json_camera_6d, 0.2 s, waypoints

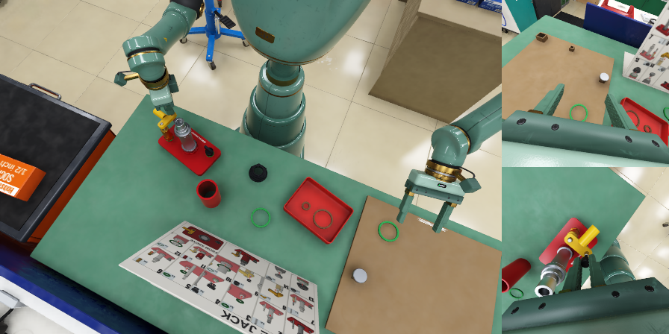R -237 -172 820, -1 37 93, -30 -89 35, 14. L 411 135 691, -21 93 29, -96 -25 9, 76. Base. Camera 853, 1 -37 -93
{"right": {"position": [-0.237, -0.172, 0.820], "rotation": [-0.955, 0.275, -0.115, -0.298, -0.888, 0.351], "gripper": 0.014}, "left": {"position": [0.411, 0.135, 0.691], "rotation": [-0.160, 0.260, -0.952, -0.963, -0.251, 0.094], "gripper": 0.076}, "base": [0.000, 0.000, 0.000]}

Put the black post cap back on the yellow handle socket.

{"right": {"position": [-0.237, -0.171, 0.825], "rotation": [-0.955, 0.274, -0.115, -0.297, -0.888, 0.351], "gripper": 0.000}, "left": {"position": [0.411, 0.135, 0.691], "rotation": [-0.160, 0.260, -0.952, -0.963, -0.251, 0.094], "gripper": 0.076}, "base": [0.000, 0.000, 0.000]}
